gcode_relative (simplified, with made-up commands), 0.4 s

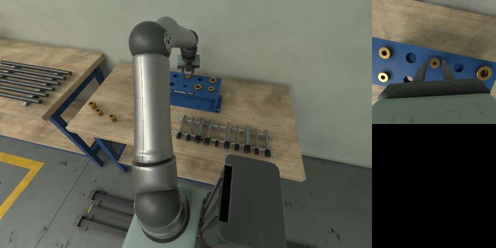R 121 -669 157, 8 -25 -96, -96 -29 -1, 38. Base. Camera -50 78 728, 14 -58 -80, -97 -24 0

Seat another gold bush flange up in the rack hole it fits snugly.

G91 G1 X31.1 Y59.6 Z3.6 A-0.1 B0.0 C1.9 S38.5
